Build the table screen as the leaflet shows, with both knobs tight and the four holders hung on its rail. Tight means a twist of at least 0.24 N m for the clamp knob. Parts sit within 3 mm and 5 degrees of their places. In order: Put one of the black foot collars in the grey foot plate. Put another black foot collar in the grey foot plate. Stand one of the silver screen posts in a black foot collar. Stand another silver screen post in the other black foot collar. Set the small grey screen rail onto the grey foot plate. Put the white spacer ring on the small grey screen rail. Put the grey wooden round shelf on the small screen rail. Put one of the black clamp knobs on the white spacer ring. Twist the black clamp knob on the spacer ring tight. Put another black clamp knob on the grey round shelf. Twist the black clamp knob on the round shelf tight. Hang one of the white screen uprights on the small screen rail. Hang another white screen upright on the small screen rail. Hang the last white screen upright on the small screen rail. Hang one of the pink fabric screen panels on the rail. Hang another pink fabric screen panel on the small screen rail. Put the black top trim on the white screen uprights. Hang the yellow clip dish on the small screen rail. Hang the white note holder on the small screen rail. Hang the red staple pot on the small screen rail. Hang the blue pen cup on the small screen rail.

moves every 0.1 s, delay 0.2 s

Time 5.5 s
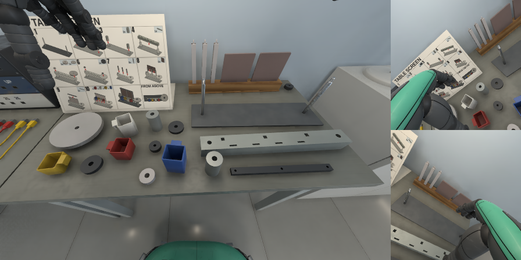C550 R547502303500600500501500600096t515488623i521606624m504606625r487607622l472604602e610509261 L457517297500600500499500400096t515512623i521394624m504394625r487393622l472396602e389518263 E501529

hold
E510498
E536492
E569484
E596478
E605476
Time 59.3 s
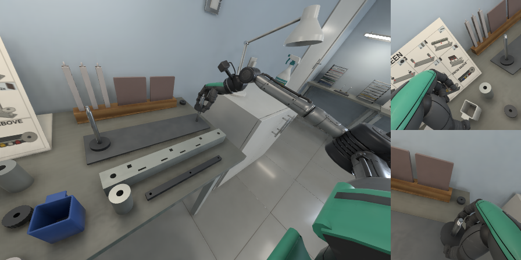C539 R521569375466593484458500591029t515516624i515576625m506544563r490543556l478542551e605536298 L408545266513599506539501408043t515493624i515413625m506457574r490459566l479461560e390533166 E465522

R500506500
R500506500
R500505500
R500505500
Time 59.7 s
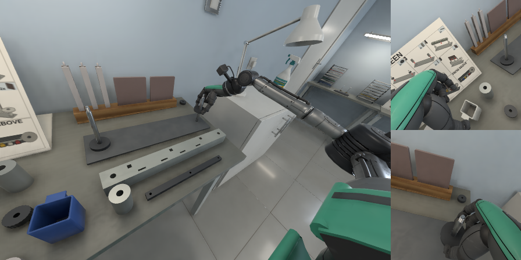C539 R521572375466593484458500591029t515516624i515576625m506545563r490543556l478542551e605536298 L408545266513599506539501408043t515493624i515413625m506457574r490459566l479461560e390533166 E465522

R501506500
R501506500
R500506500
R500506500
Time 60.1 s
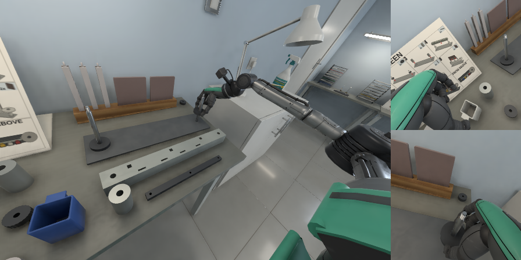C539 R521574375466593484458500591029t515516624i515576625m506544563r490543556l478542551e605536297 L408545266513599506539501408043t515493624i515413625m506457574r490459566l479461560e390533166 E465522

R500506500
R500505500
R500505500
R500506500
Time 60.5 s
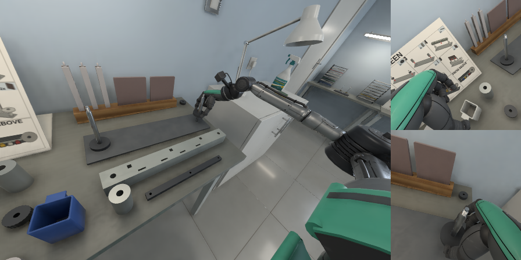C539 R521577375466593484458500591029t515516624i515576625m506545563r490543556l478542551e605537297 L408545266513599506539501408043t515493624i515413625m506457574r490459566l479461560e390533166 E465522

R500506500
R500506500
R500506500
R500506500
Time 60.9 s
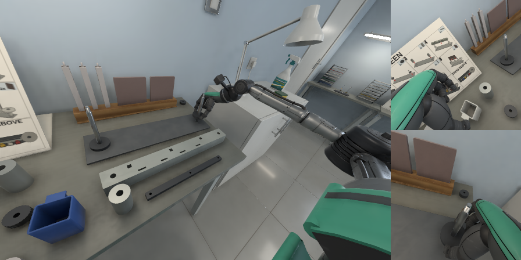C539 R521579375466593484458500591029t515516624i515576625m506544563r490543556l478542551e605537297 L408545266513599506539501408043t515493624i515413625m506457574r490459566l479461560e390533166 E465522

R500505500
R500505500
R500506500
R500506500
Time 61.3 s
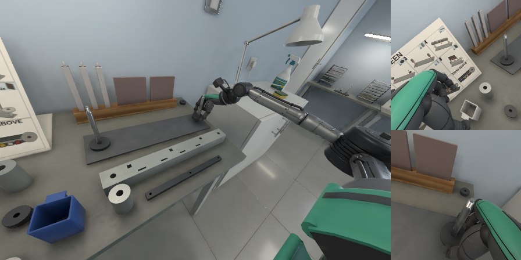C539 R521582375466593484458500591029t515516624i515576625m506544563r490543556l478542551e605537297 L408545266513599506539501408043t515493624i515413625m506457574r490459566l479461560e390533166 E465522

R500506500
R500506500
R500506500
hold
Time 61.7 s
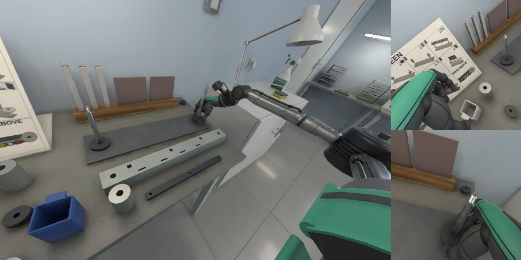C539 R521584375466593484458500591029t515516624i515576625m506544563r490543556l478542551e605538297 L408545266513599506539501408043t515493624i515413625m506457574r490459566l479461560e390533166 E465522

R501502500
hold
R500501500
R500501500
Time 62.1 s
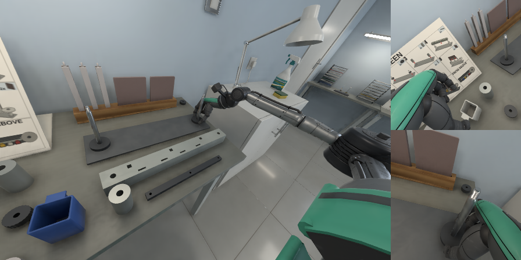C539 R521586375466593484458500591029t515516624i515576625m506544563r490543556l478542551e605538297 L408545266513599506539501408043t515493624i515413625m506457574r490459566l479461560e390533166 E465522

R500502500
hold
R500502500
hold
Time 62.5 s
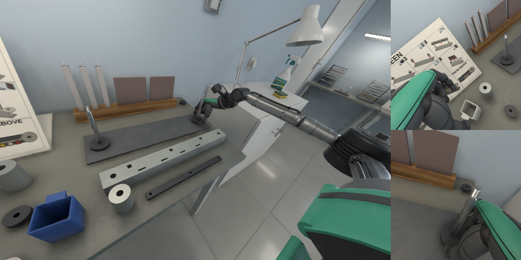C539 R521586375466593484458500591029t515516624i515576625m506545563r490543556l478542551e605538297 L408545266513599506539501408043t515493624i515413625m506457574r490459566l479461560e390533166 E465522

R500500500
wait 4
Rt501512498i502489498
Rt500505500i500495500
Rt500499500i499500500
Rt500499500i500501500
Rt500499500i500502500
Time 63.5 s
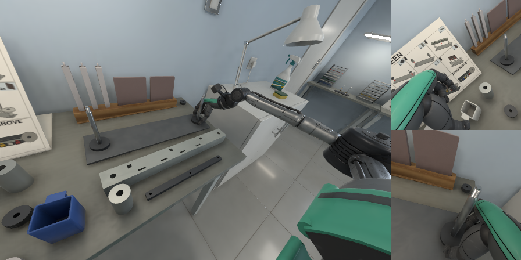C539 R521586375466593484458500591030t515516624i515576625m506544563r490543556l478542551e605538297 L408545266513599506539501408043t515493624i515413625m506457574r490459566l479461560e390533166 E465522

Rt500498500i500502500
Rt500496500i500504500
Rt500491500i500510500m500499505r500498504l500499504
Rt500490500i501511500m500500506r500499504l500499503
Rt500493500i501510500m500500506r500498507l501498506
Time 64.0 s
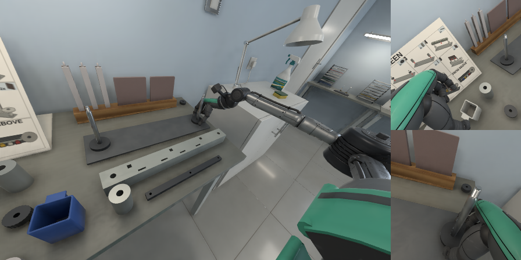C539 R521586375466593484458500591034t515512624i515579625m506544563r490543556l478542551e605538297 L408545266513599506539501408043t515493624i515413625m506457574r490459566l479461560e390533166 E465522

Rt500499500i500504500m500500506l500499503
R500499500i500499500m500499505r500499505l500500503
R500498500t500502500i500496500r500500502l500500502
Ri500497500r500500502
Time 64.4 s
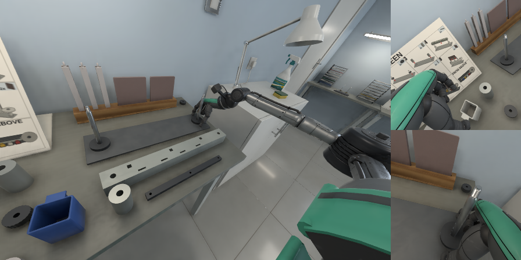C539 R521587375466593484458500591049t515503624i515591625m506544571r490540563l478539557e605538297 L408545266513599506539501408043t515493624i515413625m506457574r490459566l479461560e390533166 E465522

Rt500502500l501499502
hold
hold
R504495501
R508490503
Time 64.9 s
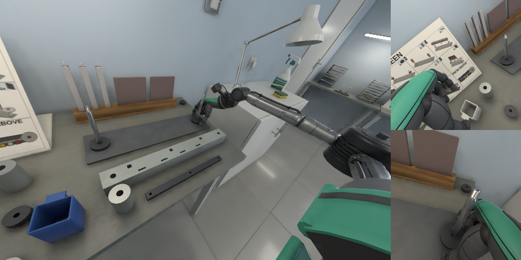C539 R521586375466593484458500591044t515506624i515588625m506543574r490540566l479539560e605538297 L408545266513599506539501408043t515493624i515413625m506457574r490459566l479461560e390533166 E465522

R511484505
R511480504
R511475501
R511471497
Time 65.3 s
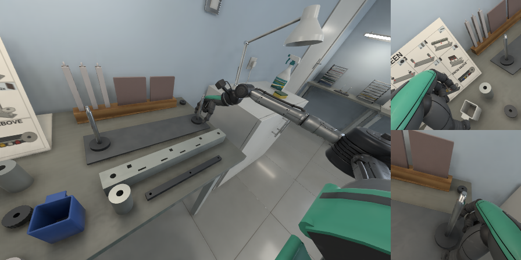C539 R525582376466593484458500591044t515506624i515588625m506543574r490540566l479539560e605537297 L408545266513599506539501408043t515493624i515413625m506457574r490459566l479461560e390533166 E465522

R511469495
R511468494
R510471493
R509473491
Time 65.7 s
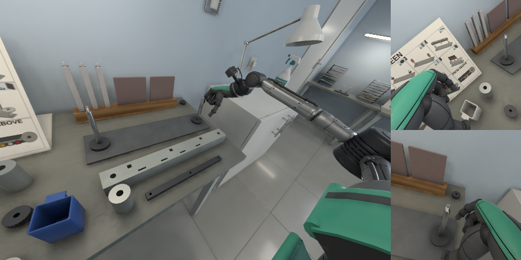C539 R529570375466593484458500591044t515506624i515588625m506543574r490540566l479539560e608535295 L408545266513599506539501408043t515493624i515413625m506457574r490459566l479461560e390533166 E465522

R506475488
R503476485
R499477481
R495478479
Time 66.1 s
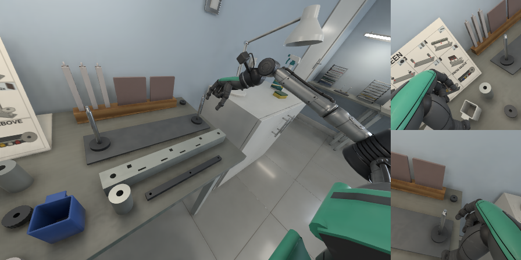C539 R532559371466593485458500591044t515506624i515588625m506543574r490540566l479539560e610534292 L408545266513599506539501408043t515493624i515413625m506457574r490459566l479461560e390533166 E465522

R492479476
R490480474
R490483474
R490487476
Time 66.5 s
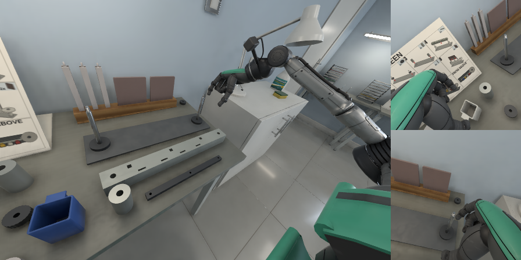C539 R530550362466593485459500591044t515506624i515588625m506543574r490540566l479539560e612532289 L408545266513599506539501408043t515493624i515413625m506457574r490459566l479461560e390533166 E465522

R491490481
R493493486
R496496492
hold
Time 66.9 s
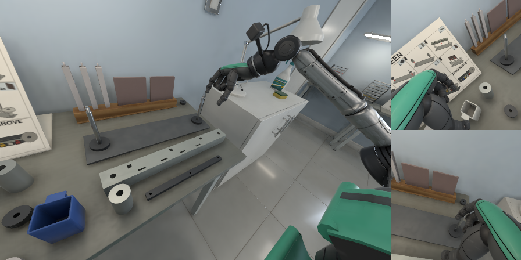C539 R526546354466593485458500591044t515506624i515588625m506543574r490540566l479539560e613532287 L408545266513599506539501408043t515493624i515413625m506457574r490459566l479461560e390533166 E465522

hold
R500500500
R500499500 L500499500
R501494499e501494498 L501493499e500498501
R502484498501500501500e502484496 L501484498501500501500e501493502
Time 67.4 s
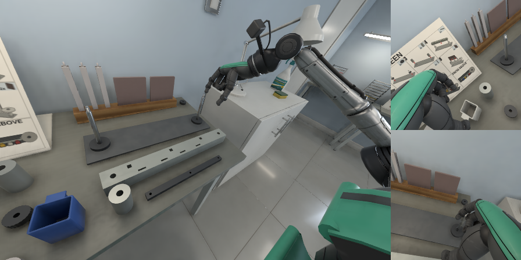C539 R525545352466593484458500591044t515506624i515588625m506543574r490540566l479539560e614532287 L408545266513599506539501408043t515493624i515413625m506457574r490459566l479461560e390533166 E465522

R502475498e502476496 L501475498e502488502
R501471498e501473499 L501471498e503485505
R500471499e500472500 L501471499e503482505
R500475500e500473499 L500475500e504481502
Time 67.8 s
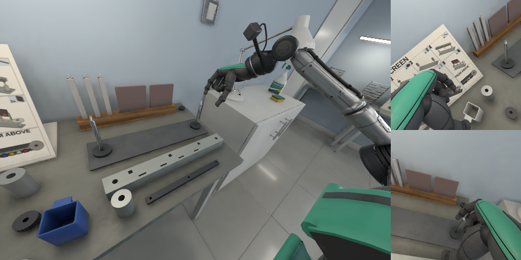C537 R523540353465592485458499591044t515506624i515588625m506543574r490540566l479539560e611529287 L405540267512599507539502408043t515493624i515413625m506457574r490459566l479461560e387534168 E465522

R500478501e500475499 L500478500e505481501
R500480501e500477499 L500480501e505482501
R499480500e499480500 L500481501e504484502
R499483500e499483500 L499483501e504487502
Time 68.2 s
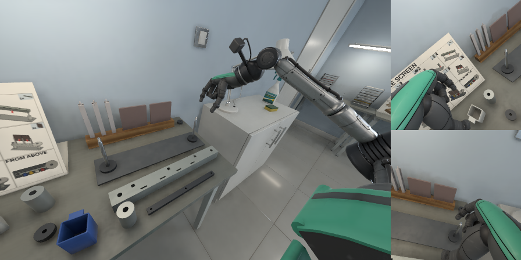C535 R516549362465592484457499590044t515506624i515588625m506543574r490540566l479539560e605538298 L400549274512599507541502409043t515493624i515413625m506457574r490459566l479461560e384546177 E465522

R499486501e498487501 L499485501e504490503
R500491502500500499500e498488500 L499490501499500499500e505493503
R500498501499500499500e499492500 L499497501e505497501
Le503500500
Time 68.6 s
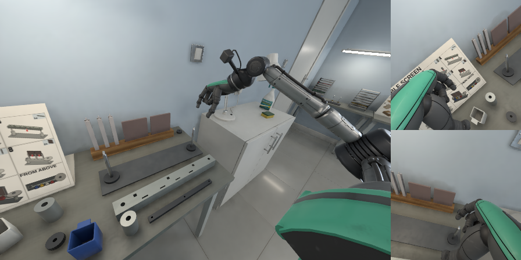C533 R511549366465592484457499590044t515506624i515588625m506543574r490540566l479539560e600537302 L395549279512599507541502409043t515493624i515413625m506457574r490459566l479461560e382546182 E465522

L500502500
hold
hold
E503501
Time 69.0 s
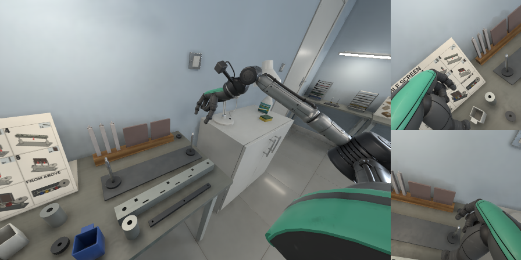C531 R517558367466593483456500590044t515506624i515588625m506543574r490540566l479539560e605543302 L400557279513599506541500409043t515493624i515413625m506457574r490459566l479461560e389554182 E465522

E521510
E551524
E584539
E607549
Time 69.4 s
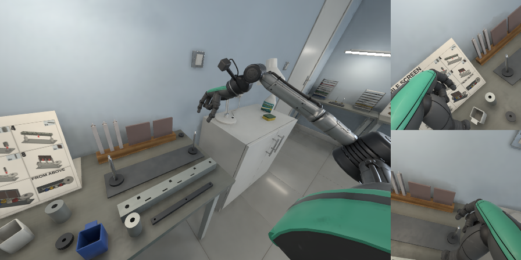C532 R519557366466593484458500591044t515506624i515588625m506543574r490540566l479539560e607543301 L401557280513599506540501408043t515493624i515413625m506457574r490459566l479461560e388554184 E466522

E611551
R500499500 E594543
E561528
hold
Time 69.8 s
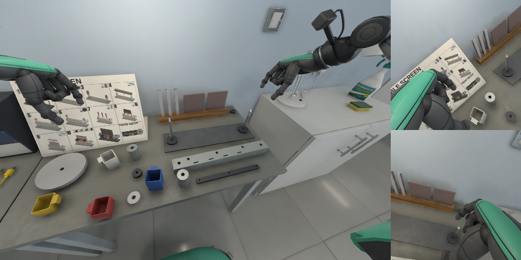C544 R567549356462593498494500600044t515506624i515588625m506543574r490540566l479539560e624535263 L426549320514599501503501400043t515493624i515413625m506457574r490459566l479461560e378546235 E491534

hold
hold
hold
hold
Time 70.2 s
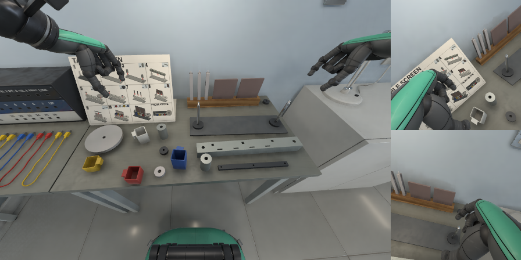C550 R588548341463593505514500599044t515506624i515588625m506543574r490540566l479539560e626534238 L443548332514599498483501401043t515493624i515413625m506457574r490459566l479461560e380544258 E500538

hold
R494500496500499500500t500502500i500497500 L502502501t500497500i500502500
R487501493500497500500 L505505503500500499500t500495500i500505500m500500499r500500499
R478502489500495500500t500507500i500492500m500500499r500500498l500501498 L508509504500500498500t500498500i500502500m500499500r500501500
R473502486500494500500t499500500i500499500m500500501r500501500l500501500 L510510505500500497500m500500501
R469503485500494499500t500505500i500495500m500501500r500500499l500500499 L511512506499500497500m500500501
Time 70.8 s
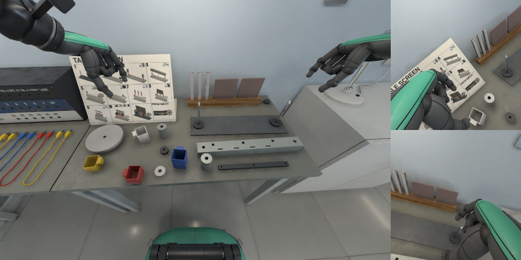C550 R585548339463593504512500599041t515508624i515585625m506543574r490540566l479539560e626533237 L444549333515599498483501401038t515490624i515417625m506456574r490460566l479461560e380545259 E500538

R468504485500493499500t500499500i500502500m500500501r500500501l500500501 L511513507499500497500
R467505485500493500500 L511514507500500497500r500499500
R467506484500493500500l500500501 L511514507500500497500
R467507484500492500500 L510514506500500497500
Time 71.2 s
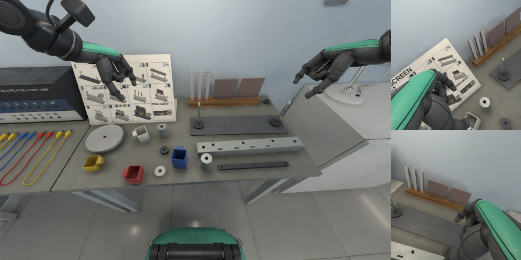C550 R573550332463593501502500600036t515511625i515582625m506543574r490540566l479539559e627533235 L449554336519598497483500401039t515491624i515416625m506456575r490460566l479461560e382548261 E500538

R467509485500492500500 L509515505499500497500
R469510486500493500500 L508514505499500497500
R470511486500493500500 L508514505500500497500
R470511486500493500500 L508514505500500496500
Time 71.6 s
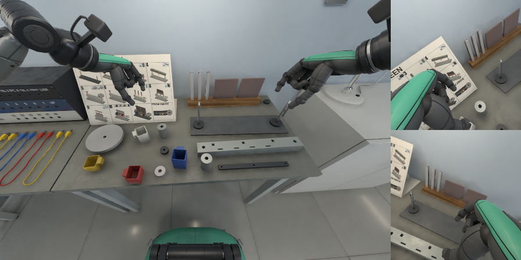C550 R559553326464593497492500600038t515510625i515584625m506543574r490540566l479539560e626534236 L453560338523597496483500401039t515491624i515416625m506456575r490460566l479461560e383551262 E500538

R470511486500492500500 L508514505500500496500
R471511487500492499500 L507515504499500497500
R471512487500493499500 L506516504500500497500
R471513488500493500500e496510514 L505516503500500497500
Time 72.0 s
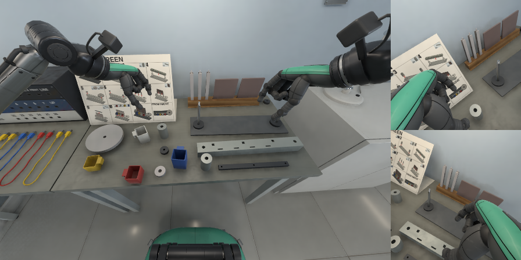C550 R547558320465593494481500598038t515510625i515584625m506543574r490540566l479539560e626537239 L457566340528596495483500402039t515491624i515416625m506456575r490460566l479461560e384554262 E500538

R471514489500493500500 L505516503500500497500e500505497
R472514490500493500500 L505516503499500497500
R472514489501493500500 L503515503
R471517488500495500500 L503517501
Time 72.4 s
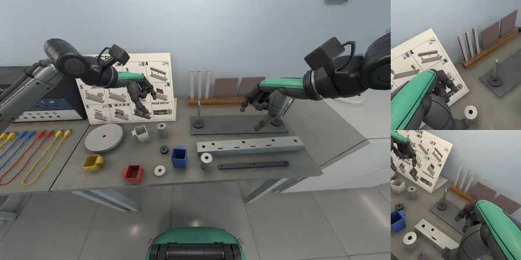C550 R535563315467594490472500596039t515510625i515584625m506543574r490540566l479539560e624541245 L459572342532595495483500402039t515491624i515416625m506456575r490460566l479461560e385556261 E500538

R470517489 L503516500500500499500
R469519489 L503517501
R469521489 L503517501
R471523490 L504518501
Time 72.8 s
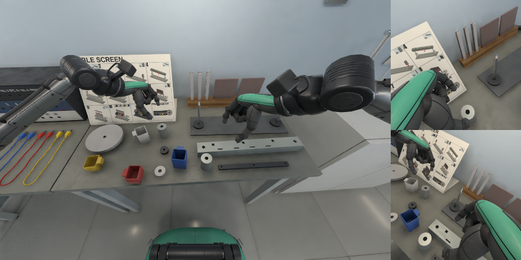C550 R525569311467594488466500594039t515510625i515584625m506543574r490540566l479539560e620548252 L460579342533594494482500402039t515491624i515416625m506456575r490460566l479461560e385559260 E500538

R475524492 L504518501
R482526494 L503518501
R489527497 L502517502
R494528498 L501516501
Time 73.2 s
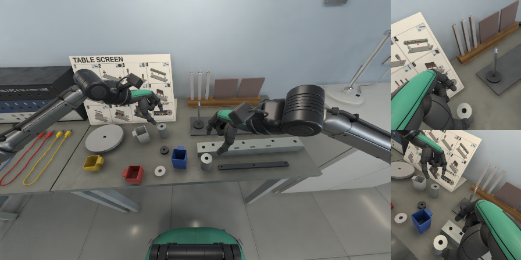C550 R512580307467594488466500594039t515510625i515584625m506543574r490540566l479539560e614556259 L462587343534594494482500402039t515491624i515416625m506456575r490460566l479461560e386562260 E500538

R497526499 L500515500
R499521499 L500511499
R500515499 L500508499
R500508499
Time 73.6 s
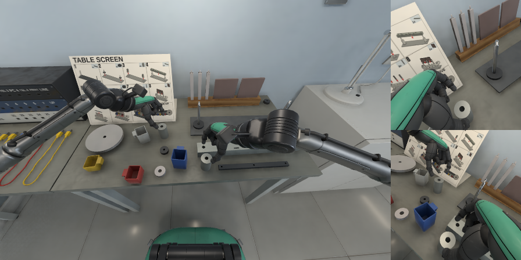C550 R509591306467594488466500594039t515510625i515584625m506543574r490540566l479539560e612562258 L462594343534594494483500402039t515491624i515416625m506456575r490460566l479461560e387564259 E500538

R500503500
R500500500
hold
hold
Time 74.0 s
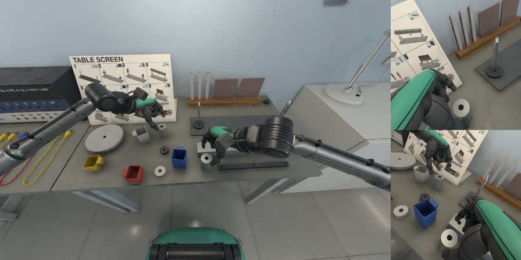C550 R509594306467594488466500594039t515510625i515584625m506543574r490540566l479539560e612563257 L462595343534594494483500402039t515491624i515416625m506456575r490460566l479461560e387564258 E500538

hold
R500502500 L500502500
R500506500 L500505500
R499511500 L500509500
R499513500501499500500 L500512500
R499514501 L499514499
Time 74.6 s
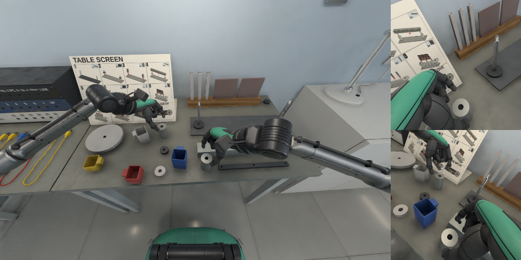C550 R509596306467594488466500594039t515510625i515584625m506543574r490540566l479539560e612563257 L462596343534594494483500402039t515491624i515416625m506456575r490460566l479461560e387565258 E500538

R500515501 L499514499
R500514501 L499513500501499500500
R500512500 L500511501
R500509500 L500509500
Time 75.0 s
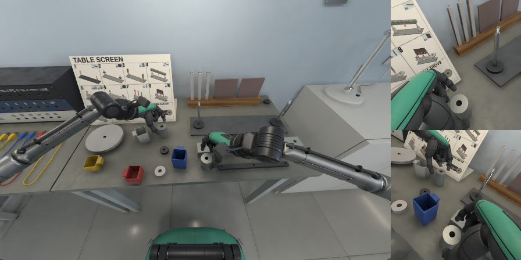C550 R509602307467594489465499594039t515510625i515584625m506543574r490540566l479539560e612565255 L462602343534594494483500402039t515491624i515416625m506456575r490460566l479461560e387566257 E500538

R500506500 L499506500
R500503500500500499500
hold
hold
